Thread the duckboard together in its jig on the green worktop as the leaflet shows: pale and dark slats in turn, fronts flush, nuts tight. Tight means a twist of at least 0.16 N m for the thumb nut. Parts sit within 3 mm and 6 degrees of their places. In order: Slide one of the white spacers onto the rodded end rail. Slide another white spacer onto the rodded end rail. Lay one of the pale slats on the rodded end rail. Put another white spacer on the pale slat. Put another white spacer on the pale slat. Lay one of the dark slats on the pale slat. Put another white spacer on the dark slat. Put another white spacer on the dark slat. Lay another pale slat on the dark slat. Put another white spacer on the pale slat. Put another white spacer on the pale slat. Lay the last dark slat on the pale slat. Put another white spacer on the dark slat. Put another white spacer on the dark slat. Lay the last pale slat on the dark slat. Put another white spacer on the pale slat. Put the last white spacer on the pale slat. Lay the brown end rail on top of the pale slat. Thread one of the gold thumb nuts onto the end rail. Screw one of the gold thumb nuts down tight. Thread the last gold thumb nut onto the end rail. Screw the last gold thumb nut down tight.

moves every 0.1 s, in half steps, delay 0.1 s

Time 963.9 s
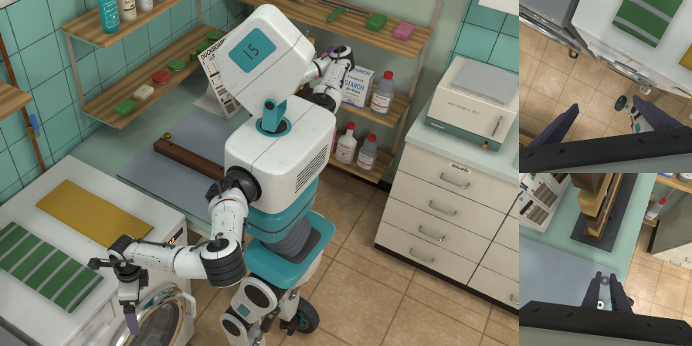C545 R520840651511595528594500466020e583761658 L428831443499600498492502600128e489731415

R453430522500492500500
R454428523500494500500
R460424527500494500500
R469424531500492500500
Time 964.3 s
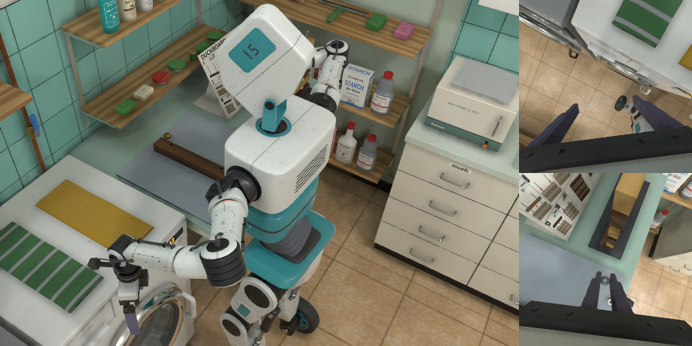C545 R511824656509595529596499471020e577756660 L427831443499600498492502600128e489731415

R476426536500492500500
R483426539502492499500
R486426540502492499500e496476497
R487426542500492500500
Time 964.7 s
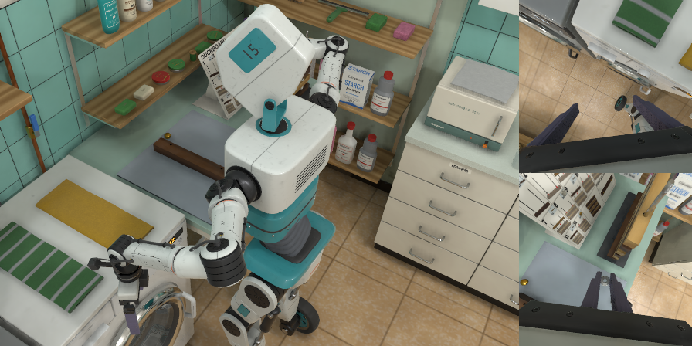C545 R506807664508595530597499477020e575752660 L428831443499600498492502600128e489731415

R485426543500492500500
R484426541502492499500
R484426541502490499500
R494432547503492501500
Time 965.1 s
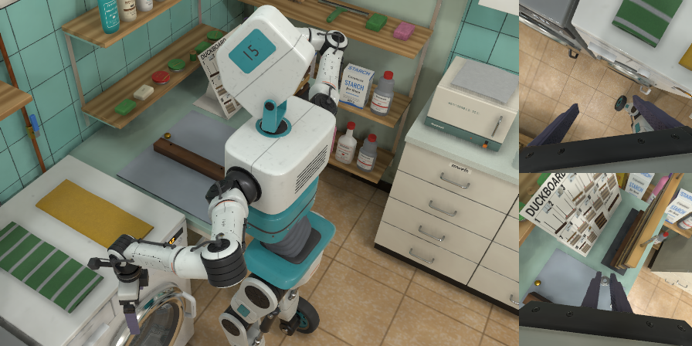C545 R502791673506595530599499484020e573747660 L428831443499600498492502600128e490731415

R506442552501492502500
R524456560501492502500
R536466565502494499500
R541474569502494499500e525500495
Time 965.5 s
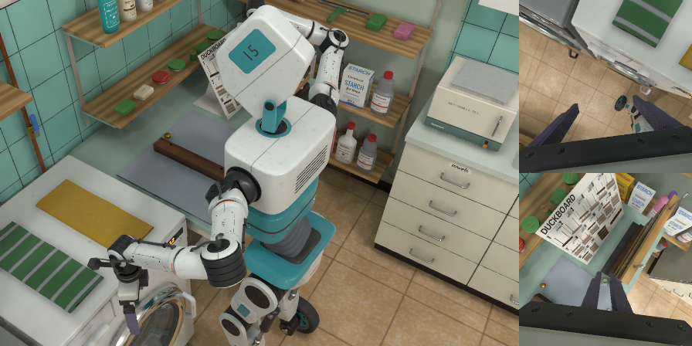C545 R505779685503595530599500490020e573745659 L428831443499600498492502600128e490731415

R542476573502494499500
R544480572502494499500
R544482572503494501500
R544480572503494501500
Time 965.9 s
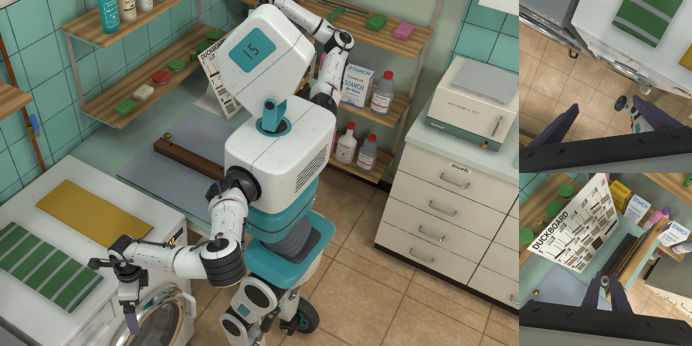C545 R515774701502595530600499495020e578746658 L428831443499600498492502600128e489731415

R547480572502494499500
R549488571502494499500
R549496571502494499500
R553502571502496499500
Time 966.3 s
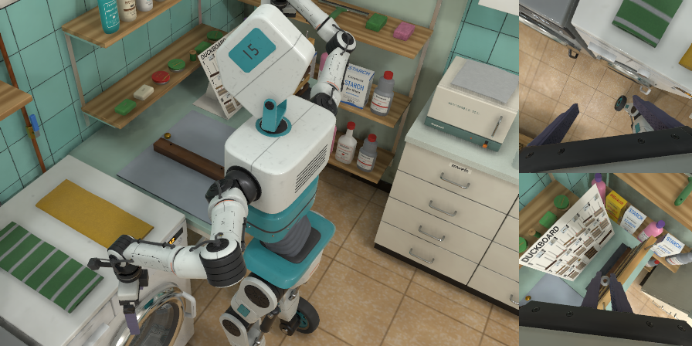C545 R524771715501595530600499499020e579746658 L427831443499600498492502600128e489731415

R558502568502496499500
R560500563503496501500
R562498559503496501500e503490496
R566498557502496499500
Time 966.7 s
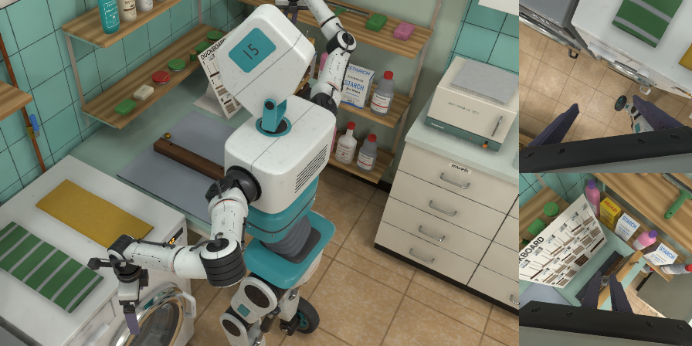C545 R538771731499595530600500503020e580746658 L428831443499600498492502600128e489731415

R567498554502496499500
R564502549
R560504542502498499500
R542512530502498499500
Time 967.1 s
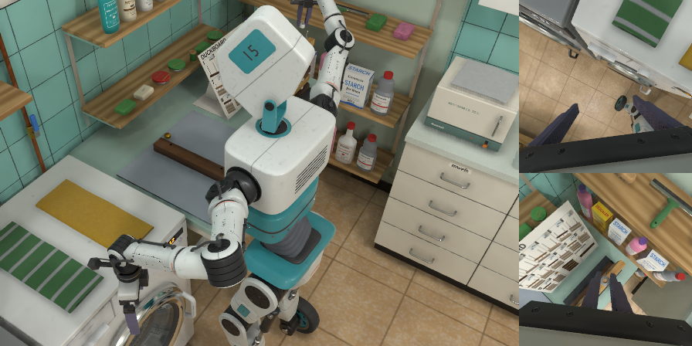C545 R553771742498595530600500506020e578743658 L428831443499600498492502600128e490731415

R521520518
R509520509
R502514503
R500508500
